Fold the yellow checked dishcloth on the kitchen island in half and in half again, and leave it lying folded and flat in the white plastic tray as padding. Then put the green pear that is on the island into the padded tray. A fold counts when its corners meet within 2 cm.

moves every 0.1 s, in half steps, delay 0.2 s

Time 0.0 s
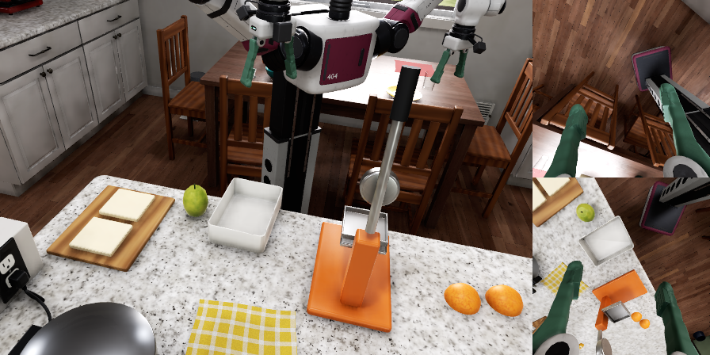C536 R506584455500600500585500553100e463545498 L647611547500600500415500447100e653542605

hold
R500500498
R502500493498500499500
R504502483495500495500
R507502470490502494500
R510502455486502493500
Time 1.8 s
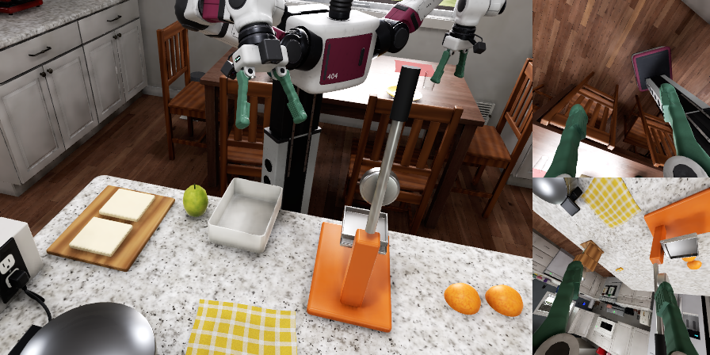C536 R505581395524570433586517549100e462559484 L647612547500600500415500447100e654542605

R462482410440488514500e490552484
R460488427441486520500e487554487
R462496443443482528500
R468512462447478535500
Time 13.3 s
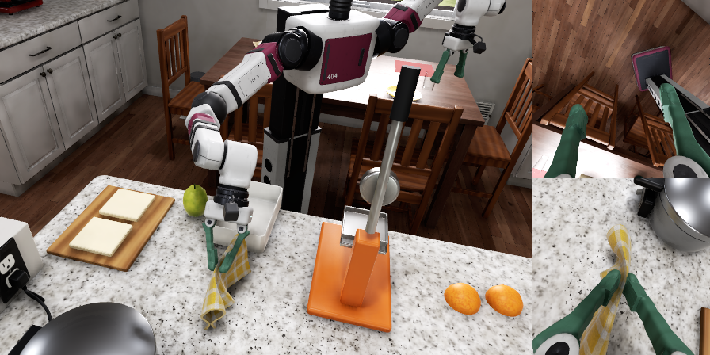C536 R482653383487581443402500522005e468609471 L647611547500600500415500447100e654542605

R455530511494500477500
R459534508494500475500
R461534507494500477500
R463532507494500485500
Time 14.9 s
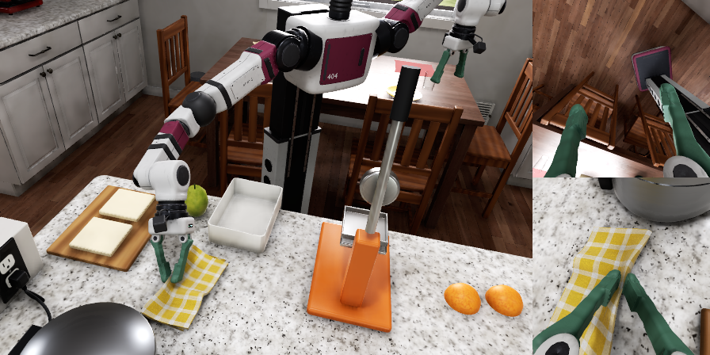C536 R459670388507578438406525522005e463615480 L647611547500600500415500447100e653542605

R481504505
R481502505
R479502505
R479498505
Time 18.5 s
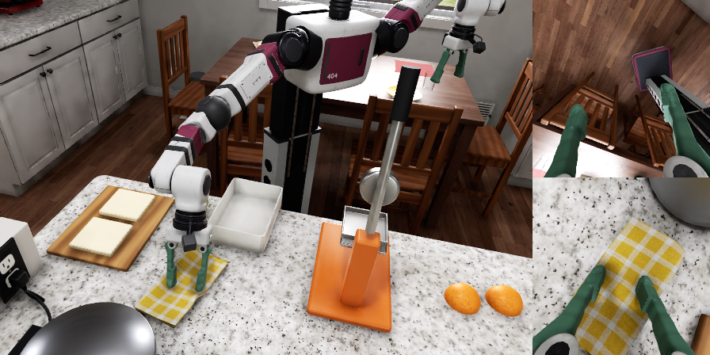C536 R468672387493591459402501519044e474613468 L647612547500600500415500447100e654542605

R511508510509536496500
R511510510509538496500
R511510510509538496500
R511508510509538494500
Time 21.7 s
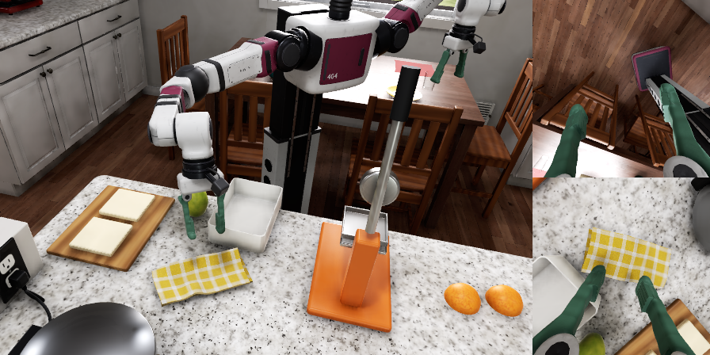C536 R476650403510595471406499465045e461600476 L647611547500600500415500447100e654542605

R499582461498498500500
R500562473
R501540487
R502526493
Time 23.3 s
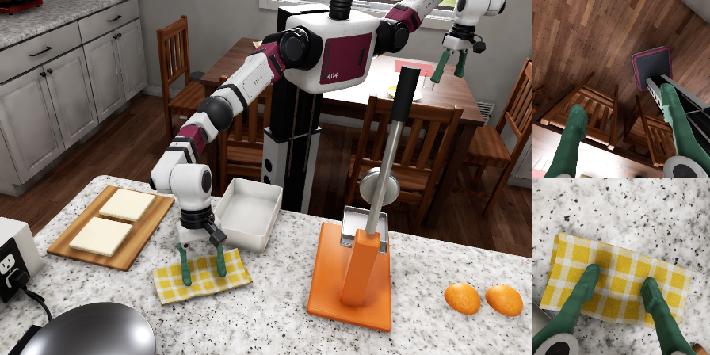C536 R476672393511595471407500462056e475612467 L647611548500600500415500447100e654542605

R498512499500502500490
R498512499500500500490
R498512499502500500490
R498512499502500501490
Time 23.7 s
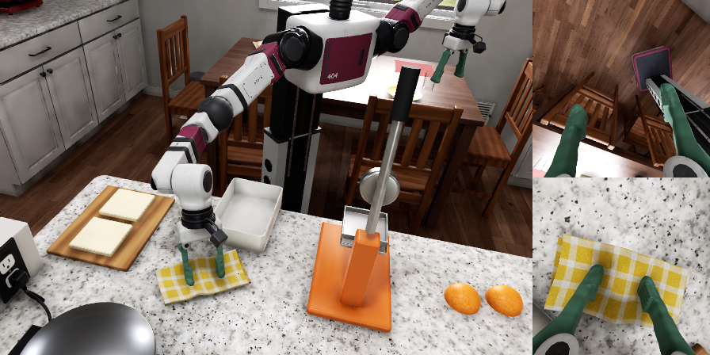C536 R477672393511595470407499463046e475612468 L647611548500600500415500447100e653542605

R498512499500500502490
R498512499500500500490
R498512499502502500490
R498512500502502500490
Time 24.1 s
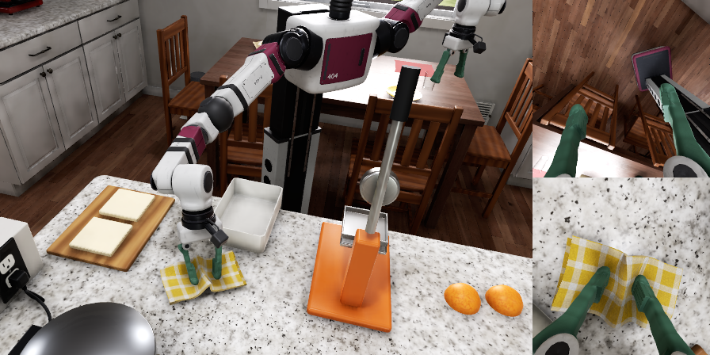C536 R477672393511595470407499462028e475612467 L647612548500600500415500447100e653542605

R498512500500500500490
R498510500500500502490
R498510500502500501492
R498510499502500500494
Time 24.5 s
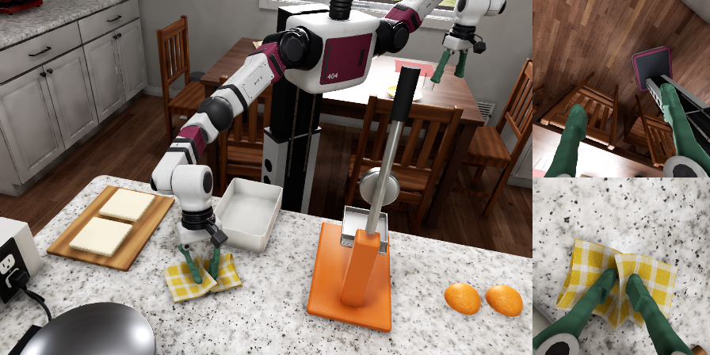C536 R477672393511595470407499463012e475613468 L647612547500600500415500447100e653542605

hold
R498508500
hold
R498508500500500500497
hold
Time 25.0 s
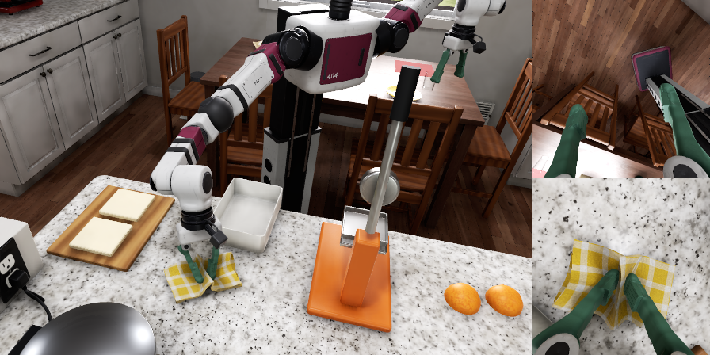C536 R476672393511595471407499463008e475612467 L647611547500600500415500447100e654542605

hold
hold
R498500500e504492499 L499490496e500490500
R498484500e504476499 L499474496e500474500
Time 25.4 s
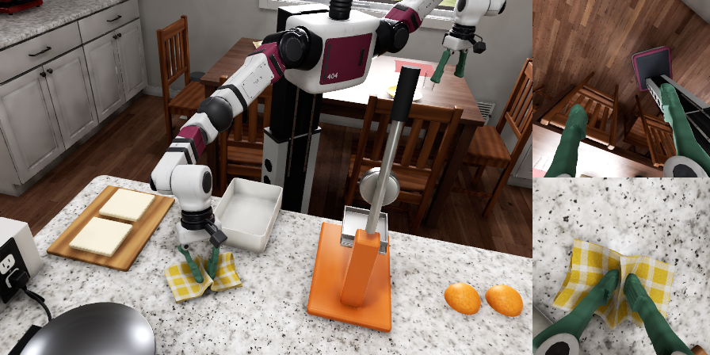C536 R476672393511595470407499463008e475613468 L647611547500600500415500447100e654542605

R500464500e502462500 L500460498e500460500
R500450500e500454500 L498450500e499456502
R500446502e498452500 L500448502e499456502
R500448502e498454500 L500452502e498456500
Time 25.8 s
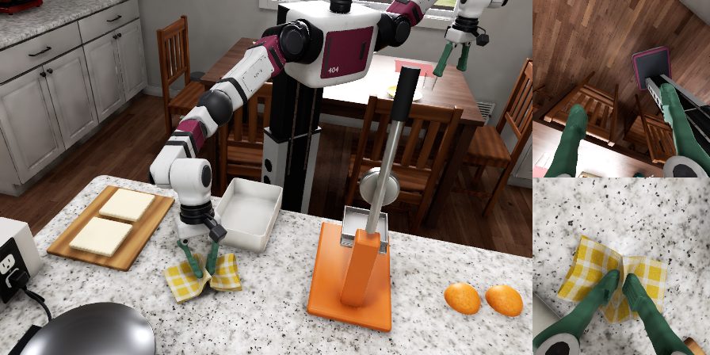C536 R476665393511595471407500463006e475605468 L647603547500600500415500447100e653535605

R500460500e502458500 L500460502e500458500
R500476500e505468497 L500476500e503466497
hold
hold
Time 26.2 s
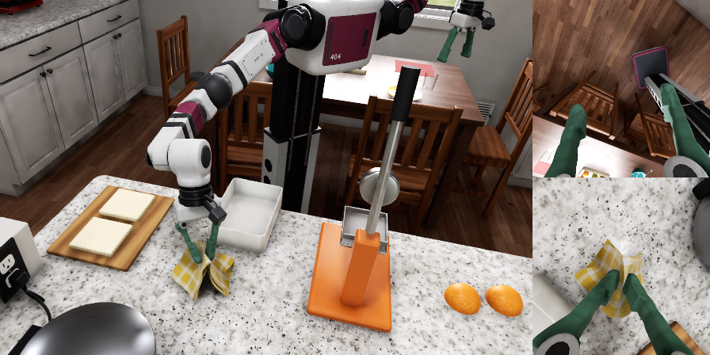C536 R476656393511595471407500463006e475596468 L647594547500600500415500447100e653526605

hold
R500498500
hold
hold
hold
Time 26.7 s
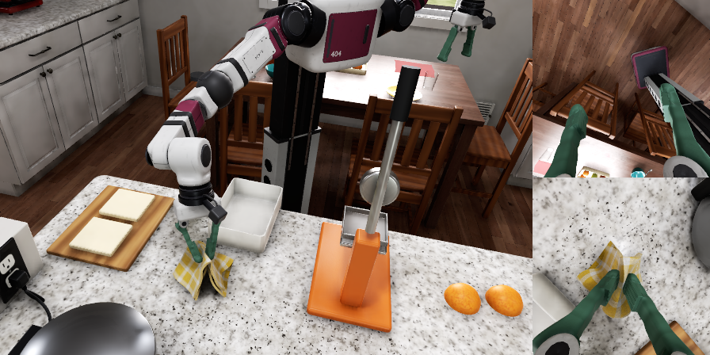C536 R476657393511595471407500463006e475596468 L647594547500600500415500447100e653525605

hold
R502478501500514500500
R503460505500528500500
R504466507500534500500
R506480507500534500500
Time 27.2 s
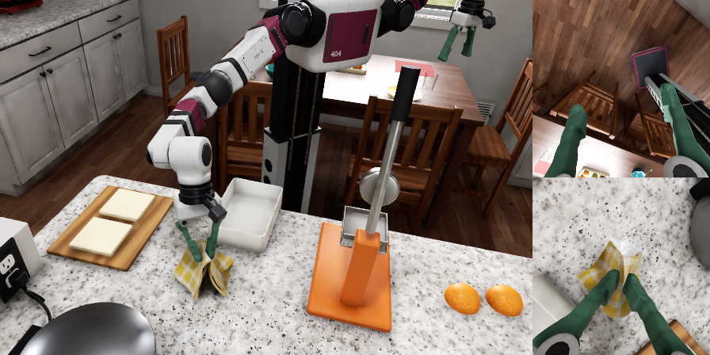C536 R477653393509595470405499470006e472595469 L647594547500600500415500447100e653525605

R505490505500536500500
R505494505500536500500
R503496505502536500500
R503496505501538498500
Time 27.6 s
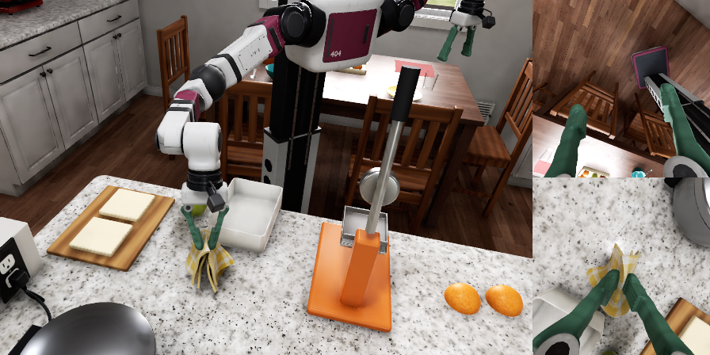C536 R478649394500595468400499496006e470594471 L647594547500600500415500447100e653525605

R506496507500538498500
R504498509500536500500
R504498507500536500500
R505498505500536500500
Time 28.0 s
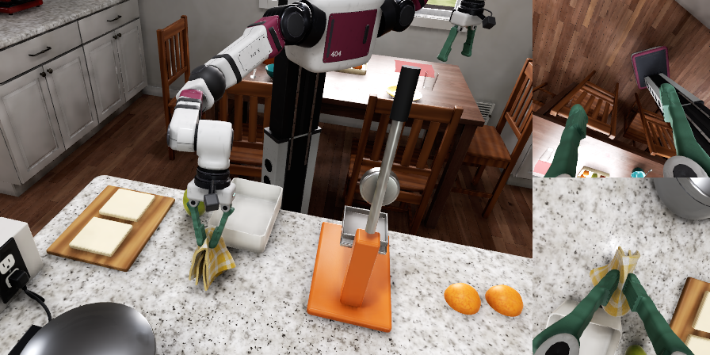C536 R478649396492595470403500524006e470594471 L647594547500600500415500447100e653525605

R506500507500536500500
R504498507500536500500
R504498507500536500500
R506498507500536500500
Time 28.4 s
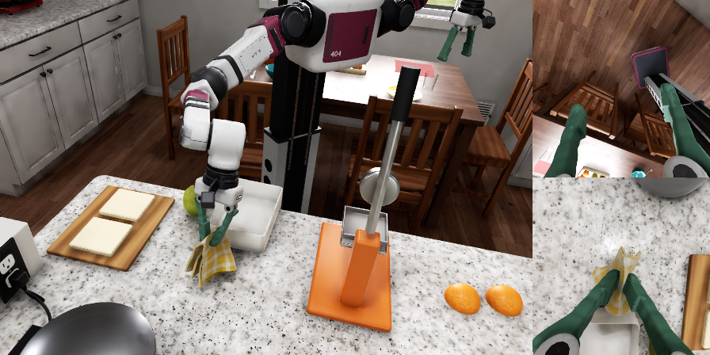C536 R479649397484595473413500549006e472595469 L647594547500600500415500447100e653525605

R506498507498538499500
R506498509498538499500
R504500509498536500500
R506500507498536500500
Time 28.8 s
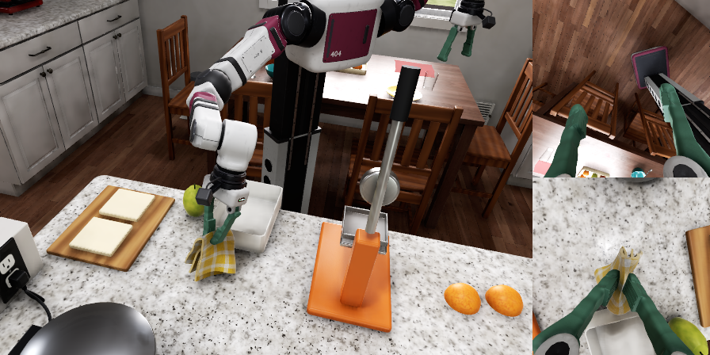C536 R480648399478595477430501572006e474596468 L647594547500600500415500447100e653525605

R506500509498536499500
R506500509498536499500
R506498509496536499505
R508498508494536499500
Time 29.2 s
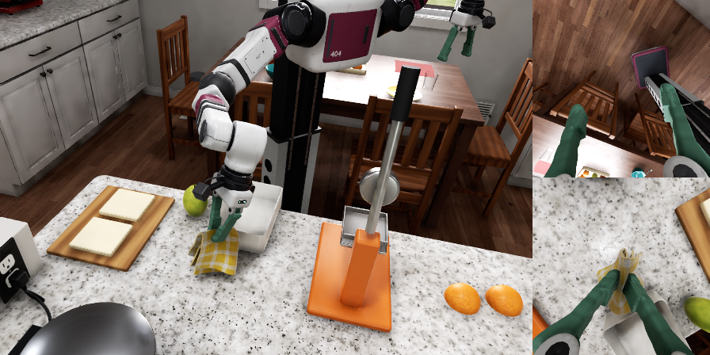C536 R482648401473595483452502588006e477597466 L647594547500600500415500447100e653525605

R509500510494536499500
R509502510493536498500
R509502510491534498500
R509502510491534498500
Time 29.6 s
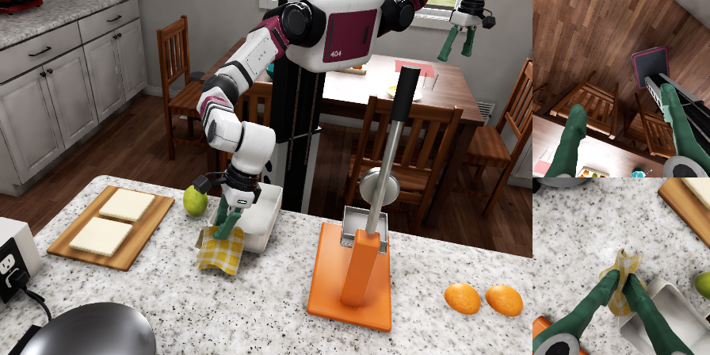C536 R483648403469594487478507597006e479598466 L647594547500600500415500447100e653525605

R510502514489534498500
R510502516487534499500
R511502520485534499500
R512502524484532500500
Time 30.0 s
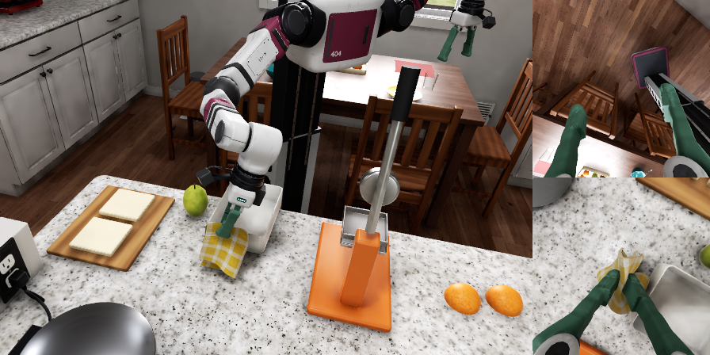C536 R486649405467593487504515599006e478600467 L647594547500600500415500447100e653525605

R512504534478522503500
R515504544474514504500
R514506552478508503500
R515510554484502504500
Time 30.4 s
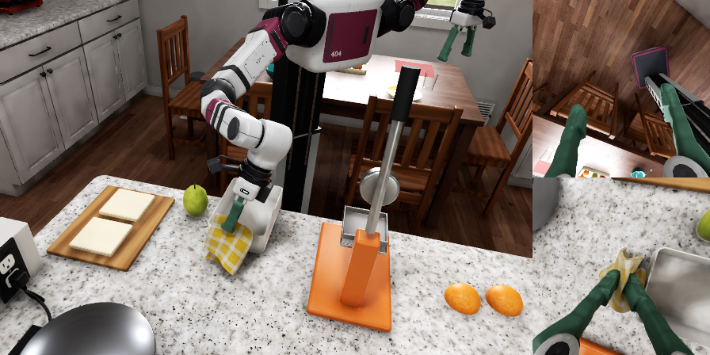C536 R488649411462590480522530593006e473603472 L647595547500600500415500447100e653525605

R512516551490500502500
R511520547
R513522544
R512524542500500500500
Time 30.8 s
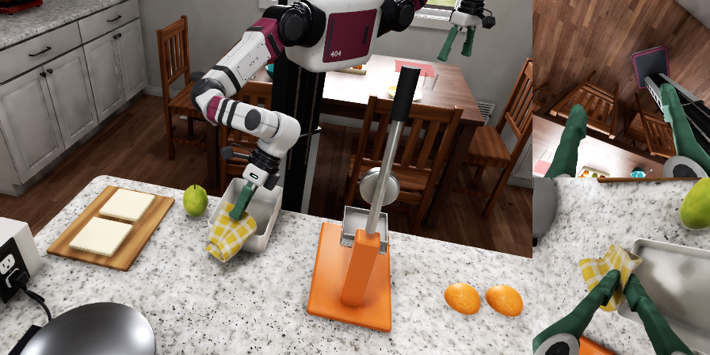C536 R491652423460587470524541588006e468606479 L647594547500600500415500447100e653525605

R510526541
R509528539
R508528535504500499500
R507528531
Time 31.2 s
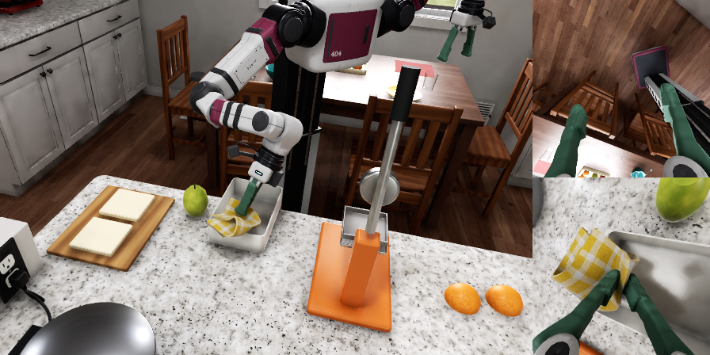C536 R494657432460586470524542588006e468611485 L647594547500600500415500447100e653525605

R509530529506500499500
R506530527506500499500
R506530527508500498500
R506528525508500498500
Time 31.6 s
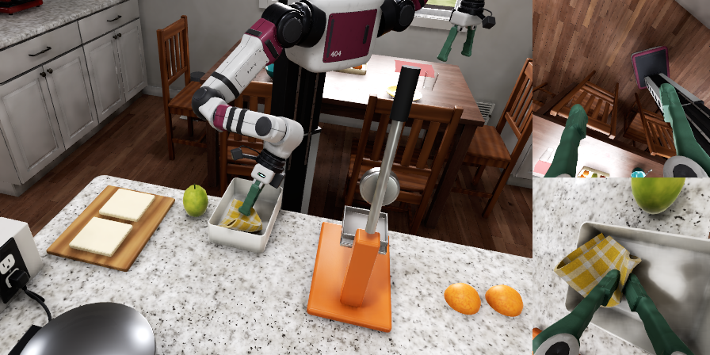C536 R496664439460588473524538589006e469616489 L647594547500600500415500447100e653525605

R504516516
hold
hold
hold
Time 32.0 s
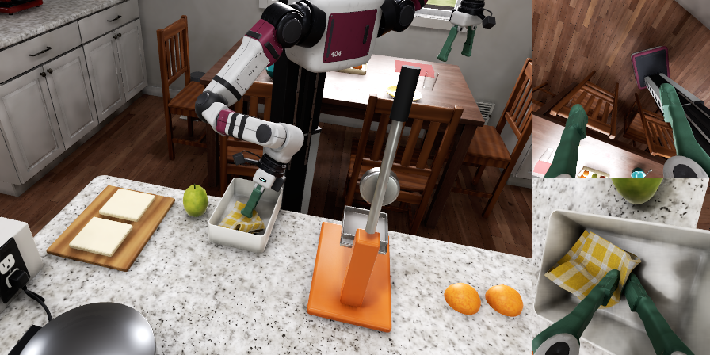C536 R497668443461589476524535591006e470619492 L647594547500600500415500447100e653525605

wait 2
R504502507
R508502515
R509502519
R509502519
